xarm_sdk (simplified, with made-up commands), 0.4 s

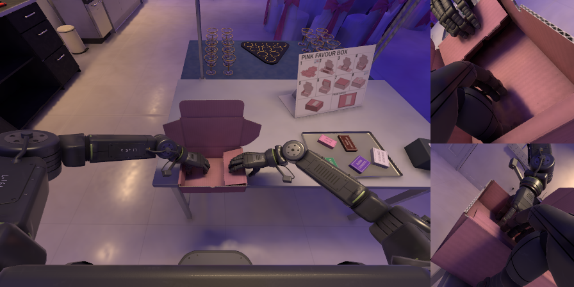R 423 -99 835, 2 38 -93, 4 93 38, 72, tips 13 -2 104, 18 82 105, 3 82 105, -11 82 102, -24 82 89. L 445 71 795, 0 0 -100, -9 100 0, 44, tips 13 -11 105, 18 -67 105, 3 -68 105, -10 -68 102, -23 -69 92. Base. Head 0 53. Camera 124 -1 1414, 60 0 -80, 0 -100 0
right.set_servo_cartesian([423.4, -98.5, 835.4, 157.8, 0.1, 177.6])
right.set_gripper_position(755)
right.move_thumb(12.7, -2.0, 104.3)
right.move_index(17.9, 82.1, 105.2)
right.move_middle(3.2, 82.3, 104.7)
right.move_ring(-10.6, 81.7, 102.3)
right.move_little(-23.6, 81.7, 89.0)
left.set_servo_cartesian([445.0, 71.5, 794.9, -179.9, -0.1, -174.6])
left.set_gripper_position(462)
left.move_thumb(12.7, -11.4, 104.6)
left.move_index(17.6, -67.4, 105.0)
left.move_middle(3.4, -68.4, 105.2)
left.move_ring(-10.2, -67.7, 101.9)
left.move_little(-23.4, -69.3, 91.7)
base.move(0.0, 0.0, 0.0)
head.move(0.0, 52.9)

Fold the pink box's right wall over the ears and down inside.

right.set_servo_cartesian([425.2, -97.8, 825.4, 166.9, -0.1, 178.1])
right.set_gripper_position(684)
right.move_thumb(12.8, 5.1, 104.4)
right.move_index(17.9, 81.1, 105.2)
right.move_middle(3.2, 81.3, 104.9)
right.move_ring(-10.6, 77.7, 102.3)
right.move_little(-23.6, 78.7, 90.0)
left.set_servo_cartesian([443.8, 73.1, 784.7, -180.0, -0.5, -174.7])
left.set_gripper_position(523)
left.move_thumb(11.8, -8.6, 104.7)
left.move_index(17.6, -67.5, 104.9)
left.move_middle(2.6, -74.4, 107.2)
left.move_ring(-10.2, -67.4, 101.9)
left.move_little(-23.3, -69.1, 91.6)
base.move(0.0, -0.1, 0.0)
